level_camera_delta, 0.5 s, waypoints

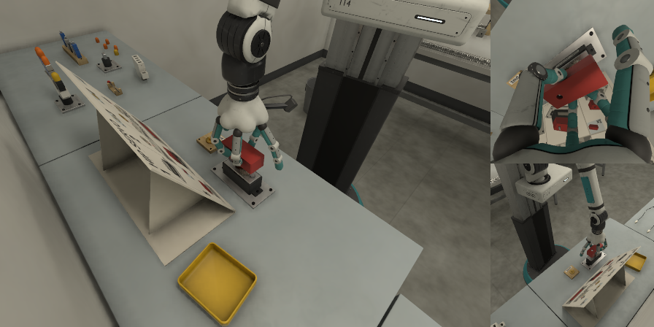R 2 401 422, 0 100 0, -73 0 -68, 45, tips 0 -28 146, 90 -29 145, 18 26 146, -18 26 146, -90 -29 145. Base. Camera 1334, 2 73 69, 100 -3 0

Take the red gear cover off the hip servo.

R500483500500500500485t500525486i500500500m489479489r511478489l500500500 B500500500
